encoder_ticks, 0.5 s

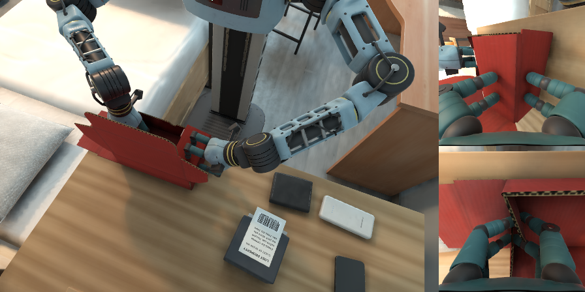R joints 66 37 -76 96 66 -88 -34, 500 -140 25, 10 1 -100, -1 100 1, 0, tips 18 5 123, 19 20 135, -19 7 124, -19 -7 125. L joints 76 47 -93 91 125 -48 -66, 501 64 68, 0 -75 -67, -1 67 -75, 38, tips 19 27 112, 19 -27 112, -19 -27 111, -19 27 111. Torso joints 650. Base. Camera 759 210 699, -44 -13 -89, -36 93 4
2794,2472,1188,3141,2803,1051,1660,0,18,5,123,19,20,135,-19,7,124,-19,-7,125,2918,2582,988,3081,3469,1500,1293,38,19,27,112,19,-27,112,-19,-27,111,-19,27,111,650,0,0,2048

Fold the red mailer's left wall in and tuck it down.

2791,2467,1184,3131,2801,1054,1658,0,18,11,119,19,5,131,-19,-4,118,-19,6,119,3125,2338,777,3026,3210,1343,1669,39,19,28,112,19,-27,111,-19,-29,112,-19,28,112,649,0,0,2048
